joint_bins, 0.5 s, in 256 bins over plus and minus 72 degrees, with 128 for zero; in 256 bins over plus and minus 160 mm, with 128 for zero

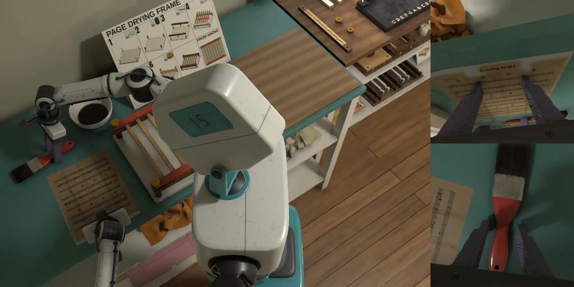R joints 81 30 -92 37 -82 69 -35, 664 -329 18, 17 14 -97, 64 -77 0, 46. L joints 71 21 -97 103 46 -47 -142, 463 -102 18, 34 -54 -76, 85 53 0, 66. Torso joints 343. Base. Camera 59 545 1438, 4 -55 -84, -100 -4 -2

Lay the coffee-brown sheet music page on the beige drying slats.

131 131 128 133 127 131 131 91 128 130 128 130 127 128 129 131 128 128 128 128
